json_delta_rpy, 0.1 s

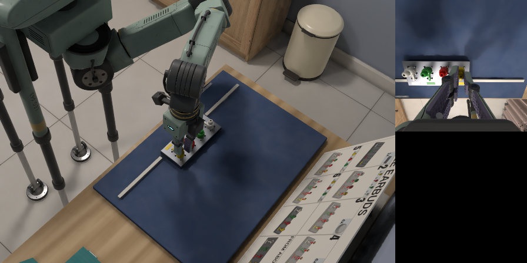R 584 -46 73, 0 0 -100, -2 -100 0, 10. Base. Camera 932 -541 1006, -30 49 -82, 78 62 8

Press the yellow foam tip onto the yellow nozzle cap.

{"arm": {"position": {"x": 0.0, "y": 0.0, "z": -0.3}, "grip": 0.06}}
